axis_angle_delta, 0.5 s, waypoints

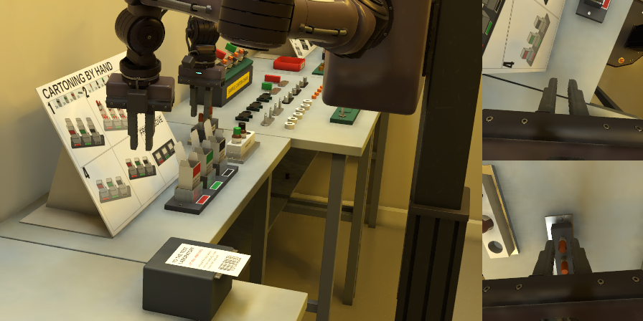R 501 -301 81, 0 0 -100, 100 0 0, 23. L 411 298 185, 4 -17 -98, -97 -23 0, 15. Base. Camera -101 1540 612, 24 -92 -32, -96 -27 6

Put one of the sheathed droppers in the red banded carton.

right position: 0.0 0.0 0.1; rotation: 0.15 -0.99 -0.06 0.1; gripper: 0.9
left position: 0.0 0.0 0.0; rotation: -0.41 0.15 -0.90 0.4
base: 0.0 0.1 0.0
